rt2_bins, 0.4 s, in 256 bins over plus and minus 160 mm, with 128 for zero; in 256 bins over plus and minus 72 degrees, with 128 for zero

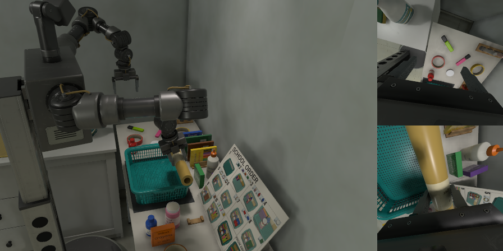R 474 -199 1022, 29 -5 -96, 94 -15 29, 47. L 401 380 1122, 0 0 -100, 100 -10 0, 110. Base. Camera 37 -1157 1820, 38 77 -51, 91 -42 4

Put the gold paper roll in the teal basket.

0 132 187 101 127 120 129 165 128 128 128 128 128 128 0 128 128 128
